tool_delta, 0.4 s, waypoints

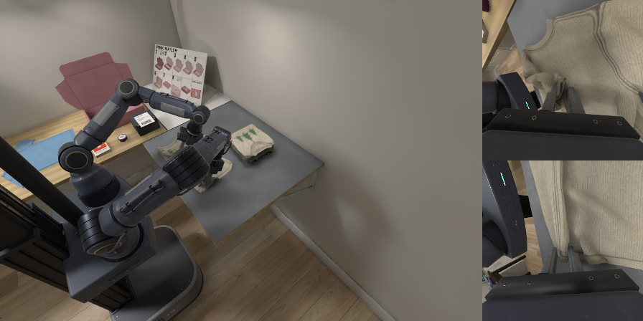R -218 757 596, -43 83 -34, 66 55 51, 21. L -335 754 797, -55 83 -10, 83 56 10, 22. Base. Camera 1582, -5 73 69, 100 7 0

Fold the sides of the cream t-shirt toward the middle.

R500523465500500500500 L501522467500500500500 B500500500
